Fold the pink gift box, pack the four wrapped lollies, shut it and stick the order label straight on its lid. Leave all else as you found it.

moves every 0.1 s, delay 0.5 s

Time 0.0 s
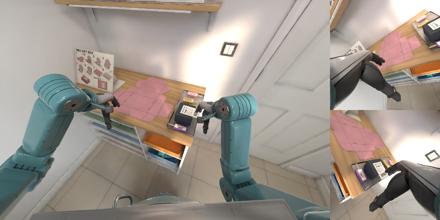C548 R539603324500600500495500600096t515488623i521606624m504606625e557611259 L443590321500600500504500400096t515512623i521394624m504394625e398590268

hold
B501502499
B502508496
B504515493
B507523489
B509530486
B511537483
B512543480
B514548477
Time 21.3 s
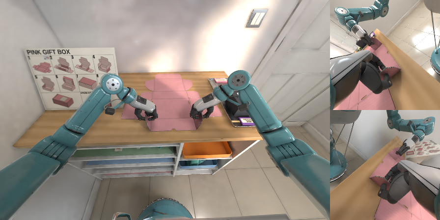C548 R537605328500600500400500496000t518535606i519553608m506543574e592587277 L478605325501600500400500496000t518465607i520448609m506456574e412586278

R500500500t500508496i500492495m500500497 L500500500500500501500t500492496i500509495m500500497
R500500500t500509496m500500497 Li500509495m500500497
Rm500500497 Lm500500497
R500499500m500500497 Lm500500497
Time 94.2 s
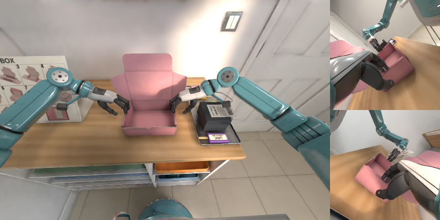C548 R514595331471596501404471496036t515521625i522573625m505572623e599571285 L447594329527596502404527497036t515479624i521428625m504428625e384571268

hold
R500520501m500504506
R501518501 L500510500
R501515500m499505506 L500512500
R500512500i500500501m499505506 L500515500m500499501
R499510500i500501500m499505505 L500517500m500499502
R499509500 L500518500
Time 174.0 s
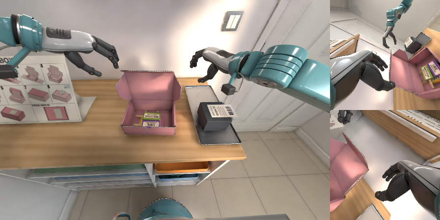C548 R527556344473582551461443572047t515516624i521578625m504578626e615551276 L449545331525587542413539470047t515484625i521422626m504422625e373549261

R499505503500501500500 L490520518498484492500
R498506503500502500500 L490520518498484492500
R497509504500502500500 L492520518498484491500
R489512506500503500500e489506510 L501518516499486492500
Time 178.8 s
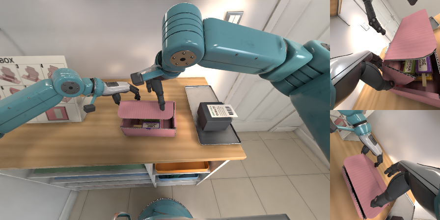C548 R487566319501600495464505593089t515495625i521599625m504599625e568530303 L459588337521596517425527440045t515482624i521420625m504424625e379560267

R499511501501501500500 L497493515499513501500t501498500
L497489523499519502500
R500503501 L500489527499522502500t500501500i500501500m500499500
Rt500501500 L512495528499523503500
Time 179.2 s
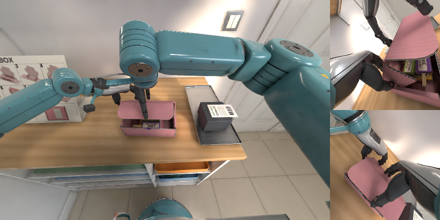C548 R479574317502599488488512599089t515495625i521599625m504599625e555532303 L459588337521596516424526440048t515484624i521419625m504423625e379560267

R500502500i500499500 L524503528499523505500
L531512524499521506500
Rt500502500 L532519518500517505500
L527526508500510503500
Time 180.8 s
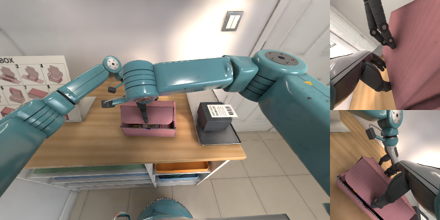C548 R478583323499600504489496599090t515493624i521598626m504599625e555537304 L477599352515599501401515493047t512484624i521422625m504422625e411561291

Rt500505501i500498500
Rt500506501i500497500
Rt500506502m501497501 Lt505499500
Ri500496501
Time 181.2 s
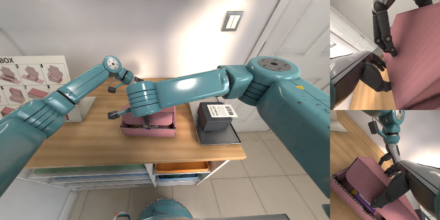C548 R478588323499599514489486598091t515493624i521600625m504599625e554540304 L477599352515599501401515493047t513484624i521422625m504422625e411561291

R500504497492499499500i500495501 L500501501
R500505494485499498500t500503501i500494501m501498501e501500500 L500501503
R499505494483500498500t500504500i500493501m500497500 L498498505
R499505495484499498500t500506501i500493501m500495500 L495493505
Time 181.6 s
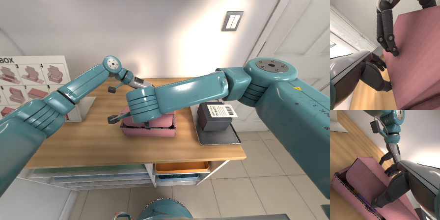C548 R478589323498599515490485598092t515494624i521600624m504600625e554540304 L477599352515599501401515493048t515485625i521422625m504422625e411561291

R500504496487499499500t500506501 L491487504t498500500
R501503497492499499500t500496499i500504500m500497501 L489482503t496500500
R500503498494500499500i500507500 L488480503
R500503498495500500500i500505500m500497501 L487481502
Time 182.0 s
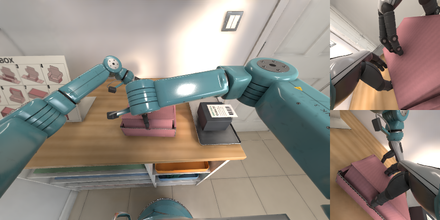C548 R478590321500600500490500599087t515497626i521597625m504602625e554540304 L476599353515599500401515493047t519484625i521422625m504422625e412561291

R500503498496500500500 L481481498500501498500
R501503498497499500500i500499500m500495501 L474481492501502495500
L465483485500503492500
L460484481500503489500e465503480
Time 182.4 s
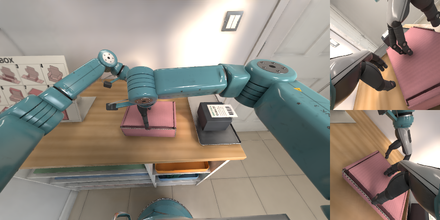C548 R478590319502599488489512599087t515497625i521598626m504601625e554541304 L472592354516599501401516493047t516484625i521422625m504422625e411557292

R500502499498500499500m500495501 L464487483500503490500
L472490487500503493500
R501503499498500500500 L483495492500503495500
R501503499 L490498496
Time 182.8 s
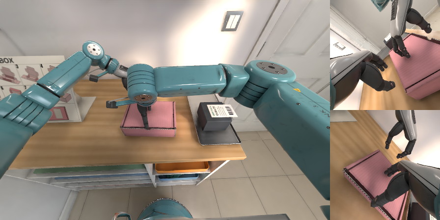C548 R478591319501599485489515598089t515495625i521599626m504600625e554541304 L462584351522598501403522495047t515484625i521422625m504422625e402556288

Rm500496500 L495499498
hold
hold
hold
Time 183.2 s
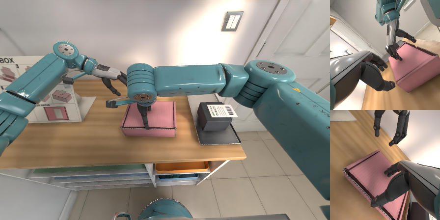C548 R478591319502599485489515598088t515495625i521599626m504599625e554541304 L450579345533594501406533500047t515484625i521422625m504422625e393558282

R507486499500498500500t500503500i500496500m500494500
R515471500501495501500t500509500i500491500m500489500
R526471504505490504500t500511500i500489500m500488500
R535483506509485507500t500510499i500490499m500490500e556494494
R541491507511483507500t500509499i500490499m500495500
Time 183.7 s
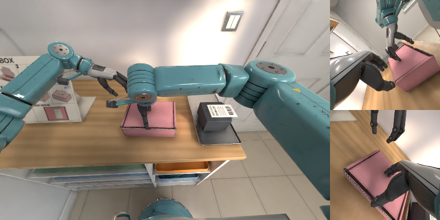C548 R478591319502599484490516598088t515495625i521599626m504597625e554541304 L449579344534594500406534500047t515484625i521422625m504422625e392558281

R542492508512483507500t500503500i500495500m500497500
R541493508511482507500i500499500m500499500 L500501500
R541494508511482507500t500505500i500497500m500498500
R542495509511482508500t500502500i500499500m500499500
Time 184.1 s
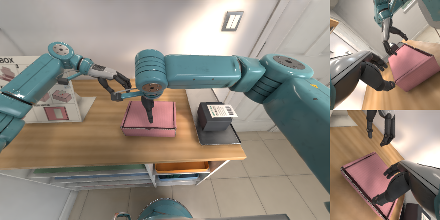C548 R486582320499599490479510597067t515505625i521588626m504585625e569537303 L449579344534594500406534500047t515484625i521422625m504422625e393558281

R542496509511482508500t500504500i500497500m500498500
R542495509512483507500t500501500i500500501m500501500
R541495509511483507500m500501500
R538496507510484507500i500501500
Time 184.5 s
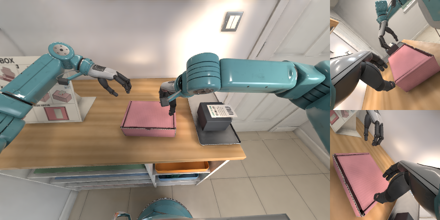C548 R503578324489599506454490588057t515510624i521582625m504581625e597541293 L449580345534594500406534500047t515484625i521422625m504422625e393558281

R536497506508485506500t500499500
R535498506507486506500
R535500505506487506500
R535501504505487506500e508511481
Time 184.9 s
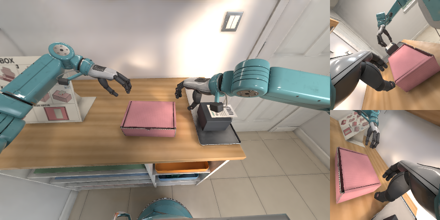C548 R521576328475595518435470570051t515514624i521580626m504580625e618544274 L449580345534594500406534500047t515484625i521422625m504422625e392558281

R538502503504486506500e506514484
R545503503504483506500
R550504502504481507500
R552505502503481508500
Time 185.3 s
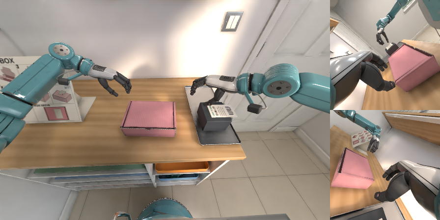C548 R536575331462590522426456551052t515513624i521580625m504581625e626545260 L449580345534594500406534500047t515484625i521422625m504422625e393558281

R553506502502481508500
R552507502502481507500
R547508501501482506500e481519530
R537506501501485505500e479516530
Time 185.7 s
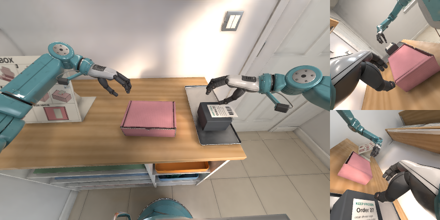C548 R554575332450585518421447532052t515513624i521580625m504581625e628550255 L449579344534594500406534500047t515484625i521422625m504422625e392558281

R525506499500489503500
R513503499499493501500
R505502499
hold
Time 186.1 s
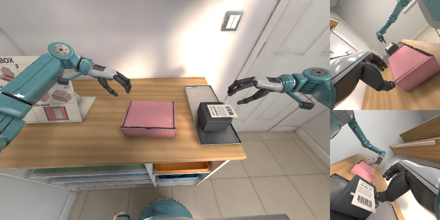C548 R576577333437577507423437508052t515513624i521580625m504581625e623556263 L449579344534594500406534500047t515484625i521422625m504422625e392558281

R500500500500499499500
hold
hold
R490513499t500505500i500496500m500496500
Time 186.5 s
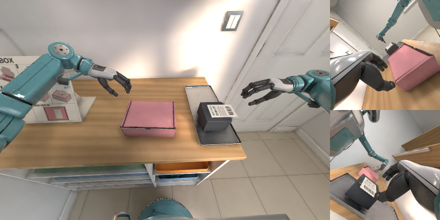C548 R585579332433574499426433498052t515513624i521580625m504581625e618558270 L449579344534594500406534500047t515484625i521422625m504422625e392558281

R481525499i500495500m500495500
R479527499t500505500i500495500m500495500
R483522499t500502500i500499500m500499500
R488519499t500508499i500495499m500498499
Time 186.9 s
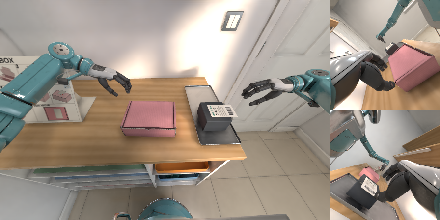C548 R586579332433574498426433497052t515513624i521580625m504581625e618558271 L449579344534594500406534500047t515484625i521422625m504422625e392558281

R492516500t500501500i500499500m500499500e496511499
R496509500t500507499i500494499m500497500
R498503500t500498500i500501500m500499500
hold
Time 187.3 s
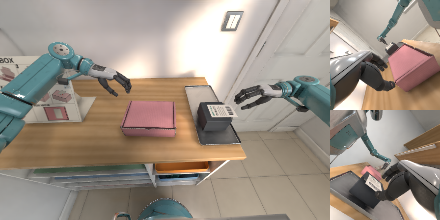C548 R579588332433575498425433497043t515518624i521575625m504576625e617563269 L449579344534594500406534500047t515484625i521422625m504422625e392558281

hold
Rt500501501i500499501m500498501
Rt500504500i500496500m500496500
Rm500496500
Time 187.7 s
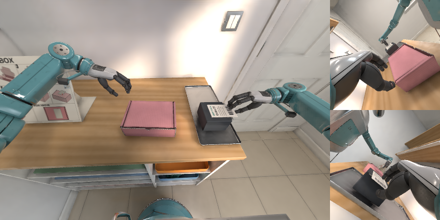C548 R576593332433575498426433497034t515523624i521571625m504574625e616566269 L449579344534594500406534500047t515484625i521422625m504422625e392558281

Rt500505500i500495500m500495500
Ri500496500m500496500
Rt500503500i500496500m500495500
Rt500504500i500495500m500495500
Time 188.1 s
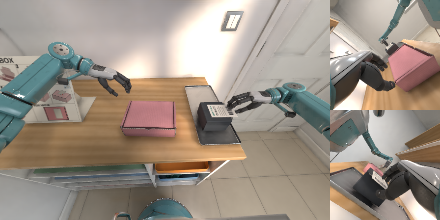C548 R575593332433575498425433497035t515522624i521572625m504572625e616566269 L449579344534594500406534500047t515484625i521422625m504422625e392558281

Rt500504500m500495500
Rt499504500i500495500m500495500
Rt499504500i500495500m500495500
Rt500504500i500495500m500495500
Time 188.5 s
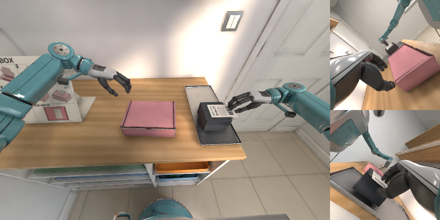C548 R576593332433575498425433497025t516527624i521566625m504566625e616566269 L449579344534594500406534500047t515484625i521422625m504422625e392558281

Rt500504500i500495500m500495500
Rt500504500i500495500m500495500
Rt500505500i500495500m499500500
Rt500506500i500494500
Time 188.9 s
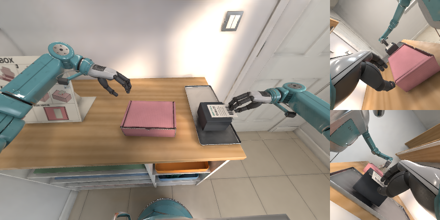C548 R576593332433575498425433497014t515532624i521561625m504560625e616566269 L449579344534594500406534500047t515484625i521422625m504422625e392558281

R499501500t501506498i500497499m500497499
R498500500t501508497i500496498m501496499
hold
R498501500
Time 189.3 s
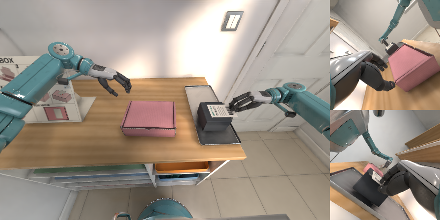C548 R576593332433575498426433497007t515534625i521555626m504556626e616566269 L449579344534594500406534500047t515484625i521422625m504422625e392558281

hold
R498501499
Rt500509497i500497498m500497499
R497501499t500510497i500496498
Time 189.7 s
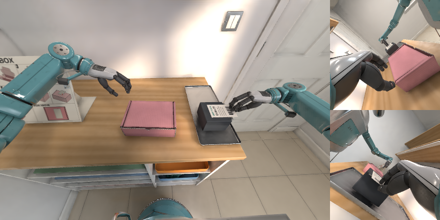C548 R575593332433574498426433497004t516535625i521553625m504555625e616566269 L449579344534594500406534500047t515484625i521422625m504422625e392558281

hold
Rt501512496m500496498
Rt501513496i499496498
R497501499
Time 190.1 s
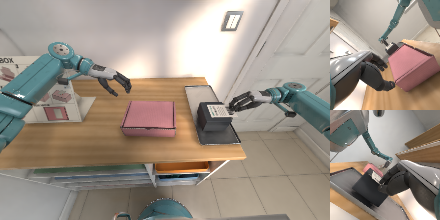C548 R575593332433574498426433497003t515535624i521552625m504555625e617566268 L449579344534594500406534500047t515484625i521422625m504422625e392558281

Rt502514495i499495498m500495498
Rt502515495i500494498
hold
Rt502516494i500492497m501494497
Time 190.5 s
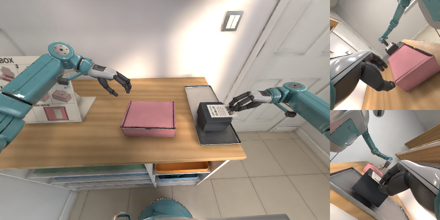C548 R575593332433574498426433497002t515536624i521552624m504555625e617566268 L449579344534594500406534500047t515484625i521422625m504422625e392558281

R497501500t502517493
R497494499
R496485499t502517494i498491496m500493497
R497479499
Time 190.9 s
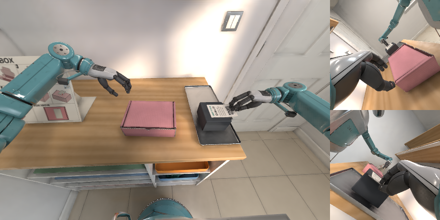C548 R575592332433574498426433497001t515537624i521551624m504554625e617566268 L449579344534594500406534500047t515484625i521422625m504422625e392558281

R498476500t502513495i499490495
R495475500
R490475500
R487475500
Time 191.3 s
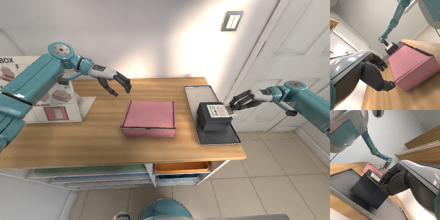C548 R574589331433574498426433497000t515541623i521552624m505552624e618565268 L449579344534594500406534500047t515484625i521422625m504422625e392558281

R486475500
R484474499
R483473500e502490501
R486477500
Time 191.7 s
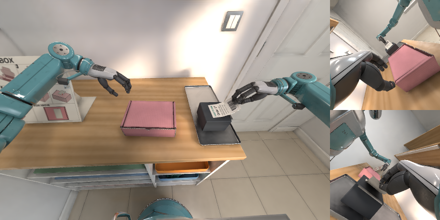C548 R571579331434575498425434497000t516541623i522551624m504552624e619562267 L449579344534594500406534500047t515484625i521422625m504422625e392558281

R490483500
R494489500
R497494500
hold
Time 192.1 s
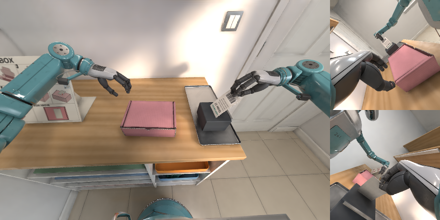C548 R565568331434575498425434497000t516541623i522551624m504552624e620558268 L449579344534594500406534500047t515484625i521422625m504422625e392558281

hold
hold
B497504498
B491515492
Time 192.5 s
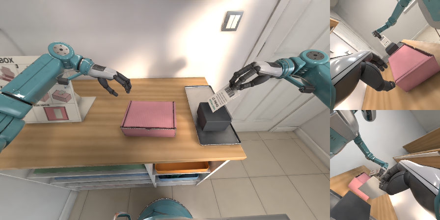C548 R562562331434575498425434498000t516541623i522551624m504552624e620557268 L449579344534594500406534500047t515484625i521422625m504422625e392558281

B483528486
L497499498500500499500 B478538481
B476540480
B479535482
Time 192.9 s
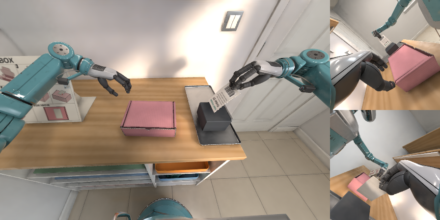C548 R562562331433575498426433498000t516541623i522551624m504552624e619557268 L449579344534594500406534500047t515484625i521422625m504422625e392558281

B486523488
hold
hold
hold
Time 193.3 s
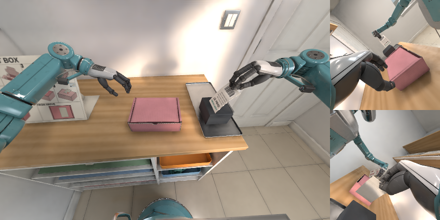C548 R562562331433575498425433497000t516541623i522551624m504552624e620557269 L449579344534594500406534500047t515484625i521422625m504422625e393558282

hold
hold
hold
hold
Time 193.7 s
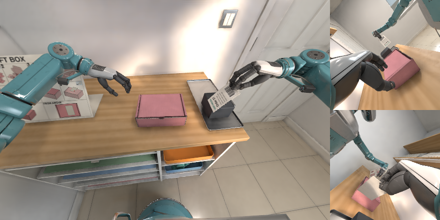C548 R562562331433575498425433497000t516541623i522551624m504552624e620557268 L449579344534594500406534500047t515484625i521422625m504422625e392558281

hold
R496500501500501500500 Lt500499500i500501500m500501500
R479500510500505500500 Lt500494500i500506500m500506500
R460501519500510500500 Lt500488500i500512500m500512500
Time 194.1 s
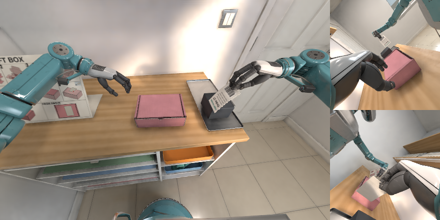C548 R562562331433575498425433497000t516541623i522551624m504552624e620557268 L449579344534594500406534500047t515484625i521422625m504422625e392558281

R450500523500512500500 Lt500488500i500512500m500512500
R450499524500513500500e490503512 Lt500489500i500512500m500512500
R450500524501514500500e489501513 Lt500496500i500506500m500505500
R450502522501515500500e489502513 L501499500t500496500i500505500m500504500
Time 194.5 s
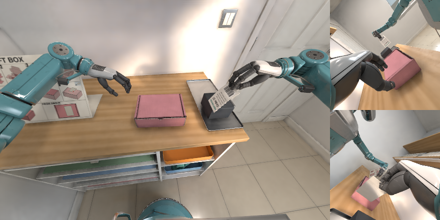C548 R558562333433575500425433500000t516541623i522551624m504552624e619557269 L449579344534594500406534500044t515483625i521424625m504424625e392558281

R452501519500519500500e492498510 L503499500500499499500t500499500i500502500m500501500
R457500514500521500500e497491507 L505499500500499498500t500493498i500506498m500503499
R468498507501518501500i498489495e501485504 L505498500500499498500t500497500i500501500m500501500
R479500503501514501500 L504499500
